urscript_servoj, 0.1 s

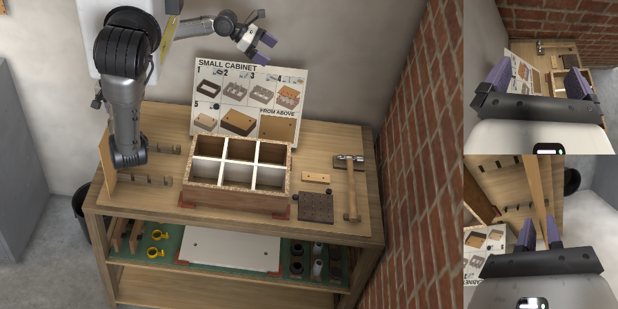R joints -4 -5 -116 99 -2 -106 25, -138 114 283, 1 -1 -100, -100 -1 -1, 22. L joints -31 14 16 136 32 -44 164, 352 324 434, 89 -13 -44, -18 -98 -6, 94. Torso joints 672. Base. Camera 353 -1102 1416, -5 69 -73, 99 12 5
servoj([-0.0729, -0.0827, -2.0235, 1.7281, -0.0387, -1.8466, 0.4291]) # right
rq_move(196) # right
servoj([-0.5440, 0.2454, 0.2705, 2.3708, 0.5636, -0.7634, 2.8567]) # left
rq_move(0) # left
set_torso([0.672])
set_base([0.000, 0.000, 0.0000])

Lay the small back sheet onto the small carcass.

servoj([-0.0716, -0.0754, -2.0180, 1.6845, -0.0369, -1.7931, 0.4268]) # right
rq_move(207) # right
